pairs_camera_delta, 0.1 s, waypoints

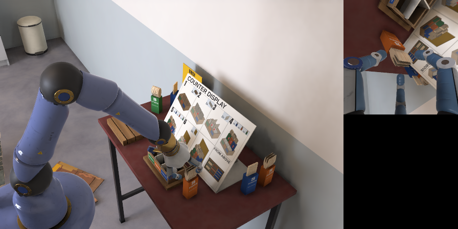R 53 185 1170, 36 53 77, 71 -69 15, 62, tips 0 -39 147, 33 20 147, -34 19 147. Base. Camera 1812, 1 -79 -61

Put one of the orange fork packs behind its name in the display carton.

position x=+0 y=+0 z=+0 rotation rx=-0.2 ry=+0.3 rz=+0.0 grip=-1 thumb thumb_x=+0 thumb_y=+0 thumb_z=+0 index index_x=+0 index_y=+0 index_z=+0 middle middle_x=+0 middle_y=+0 middle_z=+0 | base forward=+0 left=+0 turn_left=+0.0
